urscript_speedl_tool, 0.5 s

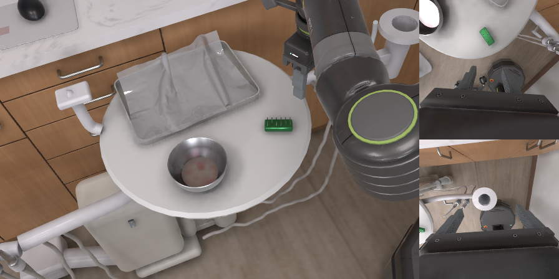R 423 513 901, 0 100 0, 94 0 34, 110. L 125 573 526, 1 100 0, 69 0 72, 52. Camera 746, -8 81 58, 100 10 0

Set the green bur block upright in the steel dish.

speedl(in_tool([0.000, -0.001, 0.000, 0.00, 0.00, 0.00]), a=5) # right
rq_move(0) # right
speedl(in_tool([0.067, -0.015, 0.100, 0.00, -0.01, -0.72]), a=5) # left
rq_move(133) # left
